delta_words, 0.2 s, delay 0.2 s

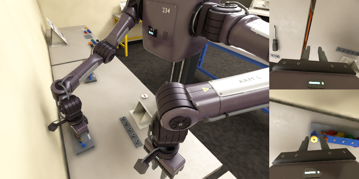R -249 610 432, -1 100 0, -70 -1 71, 38. L 80 488 226, 0 100 0, -60 0 80, 28. Base. Camera 699, 0 60 80, 100 0 0

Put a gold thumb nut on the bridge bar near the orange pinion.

R right 0 ccw 28 L right 0 tipaway 0 B500500500
